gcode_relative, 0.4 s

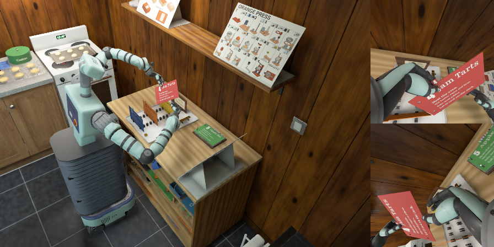R 558 -201 263, 12 95 28, 82 7 -56, 18, tips 13 24 105, 18 55 106, 3 55 105. L 567 -39 315, -9 -85 -52, -84 -22 50, 0, tips 13 -36 104, 19 -45 105, 4 -46 105. Base. Camera -251 -1481 1391, 44 62 -65, 83 -56 3

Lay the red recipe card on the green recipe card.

T1 G91 G1 X0.2 Y3.0 Z0.2 A0.5 B0.0 C-0.2 S18.1
T2 G91 G1 X-0.3 Y0.1 Z-0.1
T2 M100 (middle) 0.4 1.0 -1.3
